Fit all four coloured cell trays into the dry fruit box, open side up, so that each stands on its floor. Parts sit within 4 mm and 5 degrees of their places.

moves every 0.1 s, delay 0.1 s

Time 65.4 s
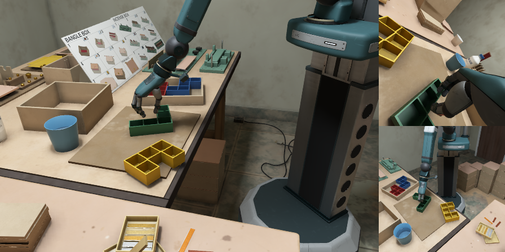C529 R460617484498599514407503463031t515524625i521570626m504570625e534490501

R506498459502489501500
R507501450502487501500
R507500444503486502500
R507500442503485502500
R507501442502486502500
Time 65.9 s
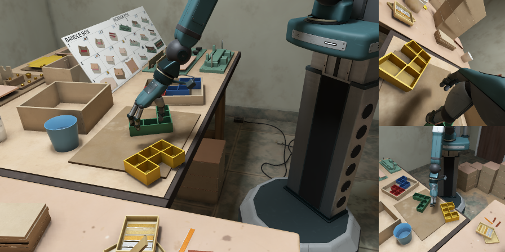C529 R463616456491598518420503440068t515505625i521589626m504588625e537491487

R507501447502488502500
R507500455502489501500
R506502466501492501500
R505505477500495501500
R502503488
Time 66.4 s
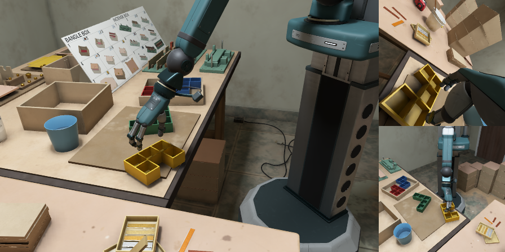C529 R466617436486597519431504428068t515505625i522589626m504588625e540495478

hold
R501500499
hold
hold
hold
R499508500
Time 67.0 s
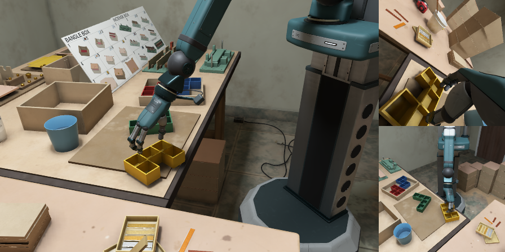C529 R466617434485597518432503427068t515505625i521589626m504588625e540497476

R499516500
R498521500
R499522500
R499519500
R499515500
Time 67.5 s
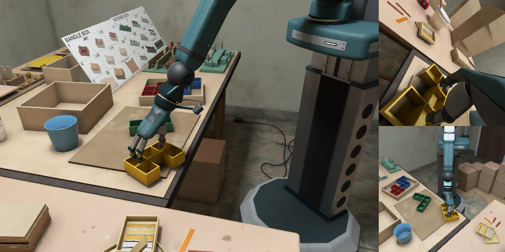C529 R466626434486597518432504427068t515505625i521589626m504588625e538504475

R500509500
hold
hold
hold
Rt500504500i500497500m500495500
hold
